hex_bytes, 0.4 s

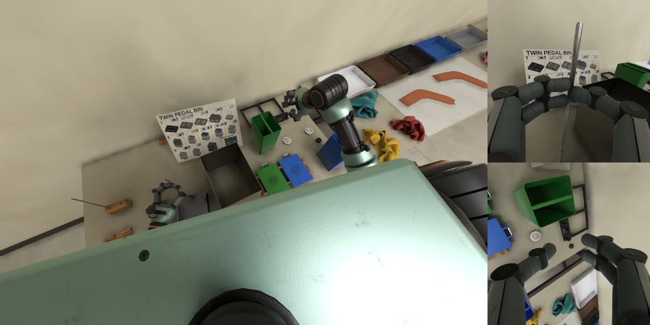R 189 509 481, -15 82 55, -22 -57 79, 32, tips 0 -25 146, 12 24 147, -12 24 146. L -279 609 190, 9 6 99, 99 -5 -9, 0, tips 0 10 129, 12 -6 130, -12 -7 131. Base. Camera 919, 0 91 42, 100 0 0

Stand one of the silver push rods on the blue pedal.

800800800800800800BF48008008008008008008008008007E486280C7BE7FB805FFF800800800800800800800800800800800800
